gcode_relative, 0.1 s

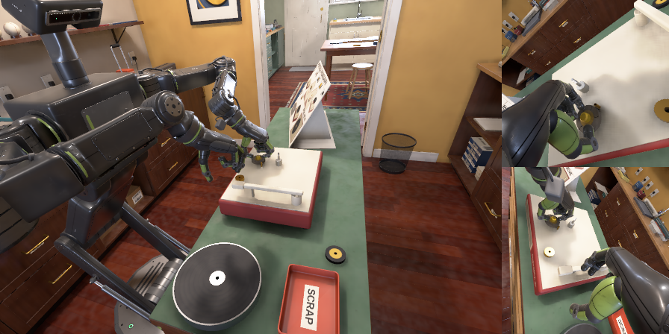R 420 -17 1022, 0 -1 -100, 64 77 -1, 59, tips 15 10 124, 24 84 126, 6 84 125, -10 40 66, -21 39 59. L 434 212 922, 0 0 -100, -98 -18 0, 16, tips 17 -25 106, 17 -69 108, 6 -43 75, -10 -40 66, -22 -39 60. Base. Camera 691 -486 1377, -32 77 -55, 94 32 -9

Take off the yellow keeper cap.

T1 G91 G1 X0.0 Y0.0 Z0.0 A0.0 B0.0 C0.0 S59.7
T2 G91 G1 X-0.1 Y-0.2 Z-0.5 A0.0 B0.0 C0.0 S15.3
